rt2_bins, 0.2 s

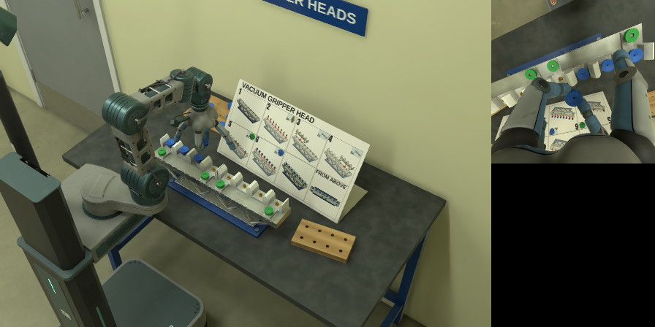R 386 -165 227, 0 0 -100, 91 41 0, 23, tips 0 -19 156, 98 0 156, 0 22 157, -98 0 155. Base. Camera -648 -1170 1579, 55 44 -71, 60 -80 -3

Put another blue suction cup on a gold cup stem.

0 124 110 119 128 128 128 242 128 128 128 128 128 128 128 128 128 128 128 128 128 128 128
